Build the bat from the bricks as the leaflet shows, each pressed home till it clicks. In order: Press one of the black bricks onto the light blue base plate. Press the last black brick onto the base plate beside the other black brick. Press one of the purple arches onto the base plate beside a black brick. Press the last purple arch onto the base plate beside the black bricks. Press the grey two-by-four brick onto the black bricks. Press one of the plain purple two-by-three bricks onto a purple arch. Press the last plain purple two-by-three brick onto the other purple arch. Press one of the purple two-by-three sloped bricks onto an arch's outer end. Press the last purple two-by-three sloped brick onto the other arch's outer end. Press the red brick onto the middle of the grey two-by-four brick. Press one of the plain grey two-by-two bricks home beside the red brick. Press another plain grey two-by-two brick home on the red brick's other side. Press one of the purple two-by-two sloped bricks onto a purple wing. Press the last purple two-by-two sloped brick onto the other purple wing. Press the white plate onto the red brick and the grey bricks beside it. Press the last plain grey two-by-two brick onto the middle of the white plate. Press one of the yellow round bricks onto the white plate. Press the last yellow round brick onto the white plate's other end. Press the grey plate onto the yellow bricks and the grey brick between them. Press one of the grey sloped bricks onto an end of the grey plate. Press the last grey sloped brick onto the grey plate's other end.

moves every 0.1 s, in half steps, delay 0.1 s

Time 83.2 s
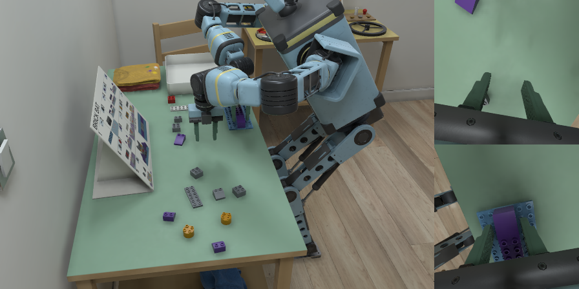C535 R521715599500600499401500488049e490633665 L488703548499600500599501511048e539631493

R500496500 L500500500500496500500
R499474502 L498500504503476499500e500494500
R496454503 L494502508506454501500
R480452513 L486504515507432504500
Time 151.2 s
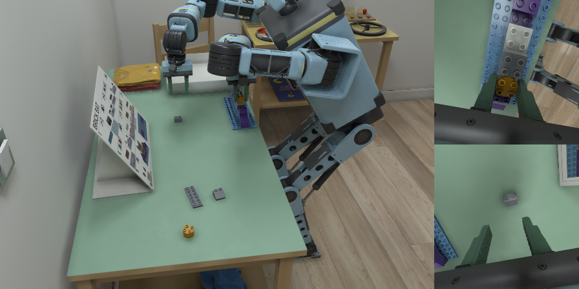C535 R461694616500600499401500487049e488627687 L521704617499600501599501514030e504628545

hold
hold
R500504500 L500496500
R496520494 L500476500
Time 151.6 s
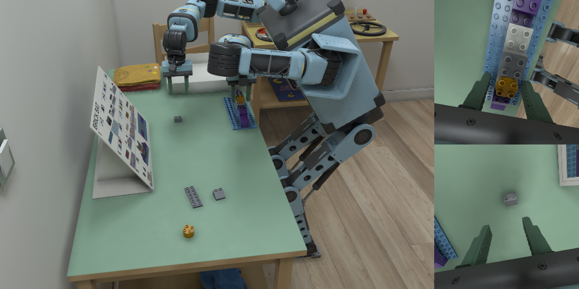C535 R461694616500600499401500487049e488627687 L521704617499600501599501514048e504628545

R494540490 L498452499
R490564484500502500500 L496444489500502500500
R487576480 L492448471500506500500e518468462
R491564487500502500500 L480470432500510500500e530480421
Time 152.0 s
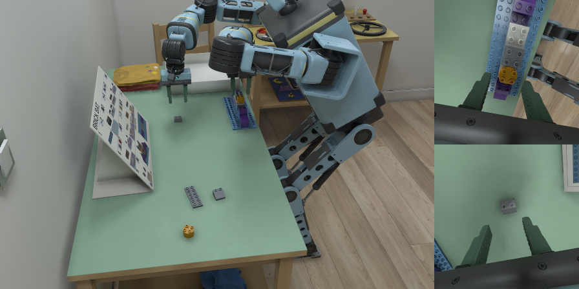C535 R459705613500600499401500488049e487632684 L521695616499600501599501513048e505624542

R495540493 L469492396500512500500
R497518496 L465508380498512499500
L466514379498512499500
L464514378500512500500e579524385
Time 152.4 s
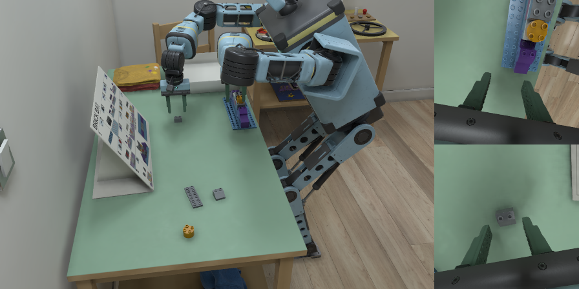C535 R458712612500600499401500488049e487638681 L514693594499600501600501505048e514623521

L465512376500512500500e588524394
L466512374497512501500e592522407
Re499498497 L466516374497512501500e593524419
R502502501 L465516376498512499500
